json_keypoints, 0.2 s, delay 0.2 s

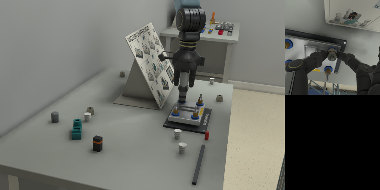R 364 32 64, 1 1 -100, 27 -96 0, 22, tips 0 -25 175, 30 116 164, 0 20 177, -30 116 164. Base. Camera 49 1141 488, 37 -86 -35, -91 -41 5
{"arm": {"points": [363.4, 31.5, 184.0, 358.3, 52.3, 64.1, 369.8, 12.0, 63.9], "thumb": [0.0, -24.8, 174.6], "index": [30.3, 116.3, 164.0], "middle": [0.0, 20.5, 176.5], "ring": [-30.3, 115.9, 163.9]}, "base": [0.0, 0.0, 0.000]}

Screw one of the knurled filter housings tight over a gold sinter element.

{"arm": {"points": [364.1, 32.9, 185.4, 356.1, 43.7, 65.3, 373.3, 22.2, 65.4], "thumb": [0.0, -22.8, 174.7], "index": [30.3, 112.4, 167.3], "middle": [0.0, 18.3, 176.5], "ring": [-30.3, 103.0, 172.3]}, "base": [0.1, 0.0, 0.000]}
